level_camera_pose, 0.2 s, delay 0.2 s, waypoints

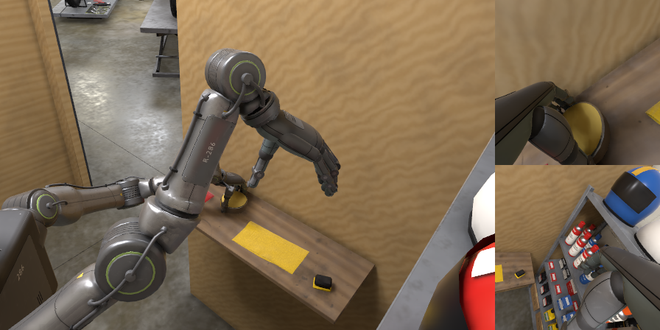R 105 451 574, 0 100 0, 100 0 10, 114, tips 18 -13 147, 25 124 148, 5 125 149, -15 125 145, -33 123 122. L 6 1059 1197, 3 100 3, -64 4 -77, 106, tips 18 10 148, 25 -115 149, 4 -114 149, -15 -107 145, -33 -108 129. Camera 1081, 3 59 81, 100 -6 0
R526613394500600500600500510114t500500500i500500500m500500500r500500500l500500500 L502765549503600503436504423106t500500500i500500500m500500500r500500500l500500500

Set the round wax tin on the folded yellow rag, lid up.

L506752539500600500430500428091t500478504i500514501m500509500r500503500
